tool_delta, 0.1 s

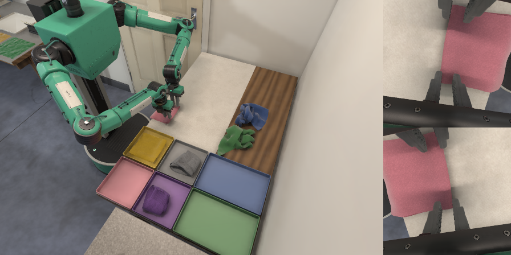R -135 960 832, 17 98 5, 90 -13 -42, 20. L -94 964 928, 7 98 -17, -90 13 42, 19. Base. Camera 1013, 0 79 61, 100 0 0

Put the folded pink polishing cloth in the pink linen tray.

R503476477484500498508 L503524477516500502508 B500500500
